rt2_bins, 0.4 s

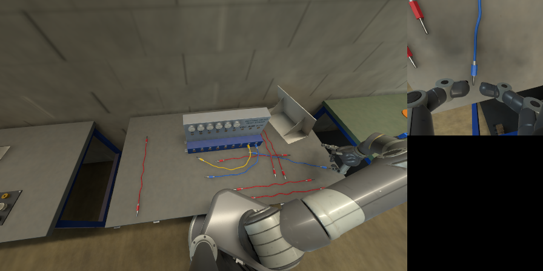R 631 -430 879, 5 1 -100, 98 20 5, 15, tips 0 -21 156, 30 122 159, 0 17 158, -30 124 158. Base. Head 24 56. Camera 5 185 1697, 51 22 -83, 40 -92 0

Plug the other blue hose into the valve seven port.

0 128 140 92 128 128 127 229 128 126 130 128 130 127 128 131 131 128 130 126 128 128 128 128 128
